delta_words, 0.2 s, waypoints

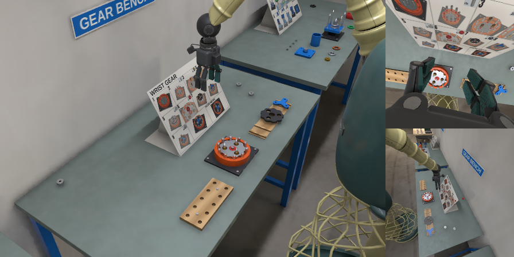R 54 744 1233, 0 100 -1, 65 0 76, 74. Base. Camera 1019, 0 62 78, 100 1 0

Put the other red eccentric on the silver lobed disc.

R left 23 up 26 away 27 cw 2 close 4 B500500500
